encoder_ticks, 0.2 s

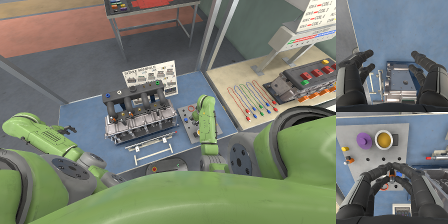R joints 10 -20 30 91 136 124 26, 389 -255 130, 1 -1 -100, -17 99 -1, 0, tips 18 -6 146, 18 7 146, -18 13 146, -18 -12 147. L joints 52 -15 64 58 129 137 -92, 335 517 237, 0 -1 -100, 98 18 0, 84, tips 18 50 146, 18 -50 147, -18 -50 147, -18 50 147. Torso joints 814. Base. Camera 94 -8 920, 45 -6 -89, -14 -99 0
2166,1816,2386,3085,3599,3461,2348,0,18,-6,146,18,7,146,-18,13,146,-18,-12,147,2636,1873,2780,2708,3513,3603,996,84,18,50,146,18,-50,147,-18,-50,147,-18,50,147,814,0,0,2048

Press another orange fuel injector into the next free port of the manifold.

2082,1790,2477,3108,3496,3622,2325,0,18,-4,145,18,3,145,-18,7,144,-18,-6,145,2635,1874,2779,2708,3513,3602,997,84,18,50,146,18,-50,147,-18,-50,147,-18,50,147,814,0,0,2048
